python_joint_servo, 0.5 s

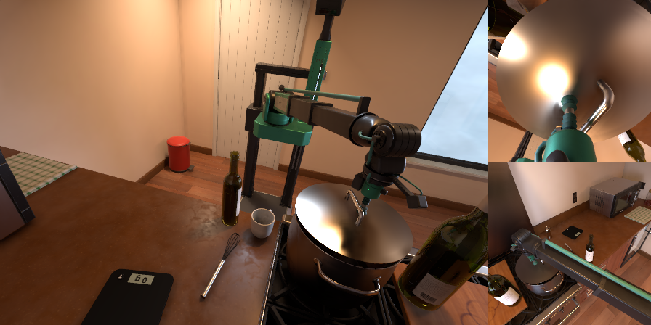R joints -21 101 221 243 0 -101 -29, 916 329 242, 0 0 -100, 76 -64 0, 0. Torso joints 670. Camera 1401 136 599, -84 -20 -51, -28 96 9
arm.servo_j([-0.362, 1.763, 0.221, 0.243, 0.004, -1.765, -0.507])
arm.gripper.move(0.000)
torso.move(0.670)

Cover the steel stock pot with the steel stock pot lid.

arm.servo_j([-0.363, 1.743, 0.219, 0.241, 0.001, -1.745, -0.507])
